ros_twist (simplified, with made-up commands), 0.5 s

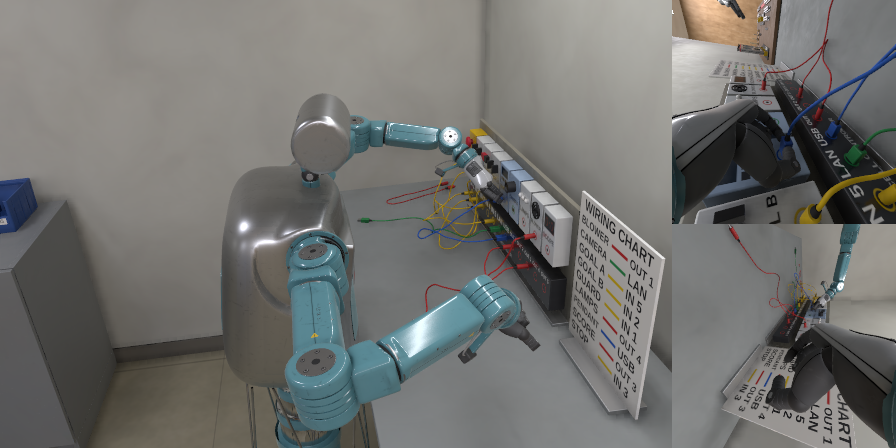R 440 -341 229, 67 1 -74, -1 100 0, 15, tips 17 26 106, 17 68 108, 6 43 74. L 610 334 182, 64 -3 -77, -1 100 -5, 5, tips 20 -32 106, 18 -60 108, 7 -45 63. Base. Camera 70 -1213 921, 4 90 -44, 99 -9 -9

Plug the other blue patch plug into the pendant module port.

right_twist: {linear: {x: 0.000, y: 0.000, z: 0.000}, angular: {x: 0.00, y: 0.00, z: 0.00}}
right_gripper: {position: 0.015}
right_thumb: {thumb_x: 0.000, thumb_y: 0.000, thumb_z: 0.000}
right_index: {index_x: 0.000, index_y: 0.000, index_z: 0.000}
right_middle: {middle_x: 0.000, middle_y: 0.000, middle_z: 0.000}
left_twist: {linear: {x: 0.016, y: 0.000, z: 0.001}, angular: {x: 0.00, y: 0.00, z: 0.00}}
left_gripper: {position: 0.000}
left_thumb: {thumb_x: -0.003, thumb_y: -0.001, thumb_z: 0.001}
left_index: {index_x: 0.000, index_y: 0.000, index_z: 0.000}
left_middle: {middle_x: 0.000, middle_y: 0.000, middle_z: 0.000}
cmd_vel: {linear: {x: 0.000, y: 0.000}, angular: {z: 0.000}}
